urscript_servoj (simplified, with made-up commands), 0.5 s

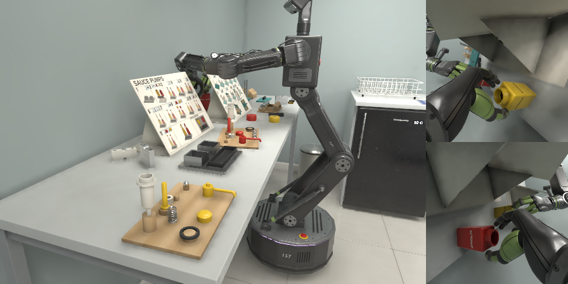R joints 80 33 -81 71 117 -64 -99, 582 -92 123, 41 20 -89, -47 88 -2, 60, tips 15 9 124, 24 85 125, 6 85 125, -10 40 66, -22 39 60. L joints 77 31 -71 63 112 -81 -105, 573 127 122, 31 -18 -93, 58 81 4, 60, tips 15 -9 125, 24 -84 125, 6 -84 126, -10 -40 66, -21 -39 60. Torso joints 454. Base. Camera 4 1635 372, 28 -91 -31, -96 -29 0
right: servoj([1.3957, 0.5779, -1.4063, 1.2319, 2.0345, -1.1165, -1.7277])
right: rq_move(94)
right: set_thumb([0.015, 0.009, 0.124])
right: set_index([0.024, 0.085, 0.125])
right: set_middle([0.006, 0.085, 0.125])
right: set_ring([-0.010, 0.040, 0.066])
right: set_little([-0.022, 0.039, 0.060])
left: servoj([1.3405, 0.5380, -1.2404, 1.0944, 1.9518, -1.4163, -1.8309])
left: rq_move(96)
left: set_thumb([0.015, -0.009, 0.125])
left: set_index([0.024, -0.084, 0.125])
left: set_middle([0.006, -0.084, 0.126])
left: set_ring([-0.010, -0.040, 0.066])
left: set_little([-0.021, -0.039, 0.060])
set_torso([0.454])
set_base([0.000, 0.000, 0.0000])

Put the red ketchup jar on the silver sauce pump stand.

right: servoj([1.3900, 0.5761, -1.4072, 1.2301, 2.0328, -1.1115, -1.7317])
right: rq_move(126)
right: set_thumb([0.016, 0.021, 0.124])
right: set_index([0.024, 0.080, 0.125])
right: set_middle([0.006, 0.080, 0.125])
right: set_ring([-0.010, 0.040, 0.064])
right: set_little([-0.021, 0.039, 0.058])
left: servoj([1.3377, 0.5366, -1.2391, 1.0915, 1.9501, -1.4152, -1.8335])
left: rq_move(127)
left: set_thumb([0.016, -0.020, 0.124])
left: set_index([0.024, -0.078, 0.125])
left: set_middle([0.006, -0.078, 0.125])
left: set_ring([-0.010, -0.040, 0.063])
left: set_little([-0.021, -0.039, 0.058])
